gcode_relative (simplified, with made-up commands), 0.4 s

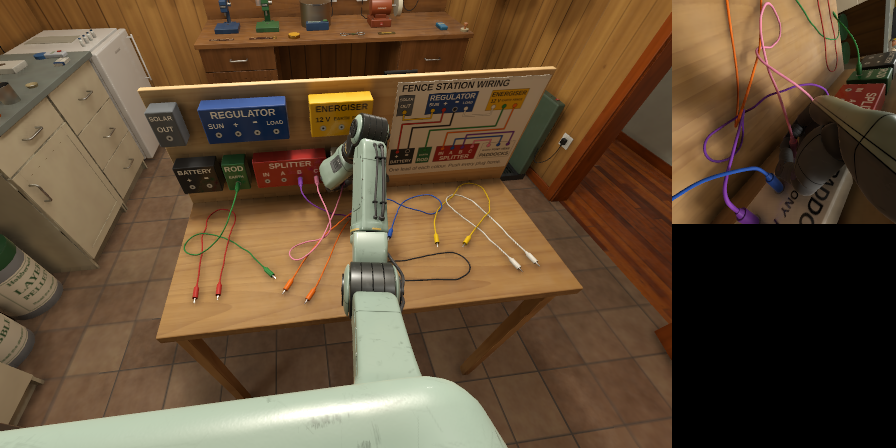R 155 763 93, 35 55 -76, -91 0 -42, 0, tips 21 50 128, 25 62 130, 8 53 82, -13 50 72. Base. Head 83 48. Camera 40 77 682, 8 66 -74, 99 -12 0

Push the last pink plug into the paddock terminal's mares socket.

G91 G1 X0.7 Y0.0 Z-1.0
M100 (thumb) 0.1 2.2 -2.0
M100 (index) 0.0 -1.7 -2.0
M100 (middle) 0.0 0.0 -3.8
M100 (ring) 0.0 0.9 -3.0
